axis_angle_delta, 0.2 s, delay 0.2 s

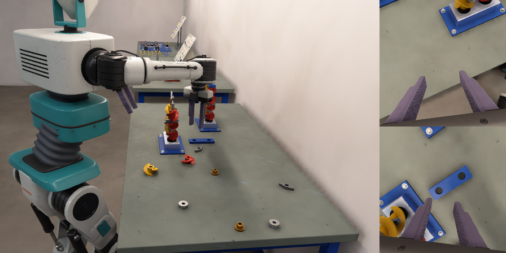R 565 -174 102, 0 0 -100, 8 -100 0, 43. L 466 153 119, 22 -37 -90, -86 -51 0, 67. Base. Camera -541 -990 629, 74 57 -37, 62 -78 5

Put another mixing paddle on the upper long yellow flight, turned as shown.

right position: -4.5 -5.5 -4.5; rotation: -0.33 0.53 -0.78 0.3
left position: 0.0 0.0 0.0
base: 0.0 0.0 0.0
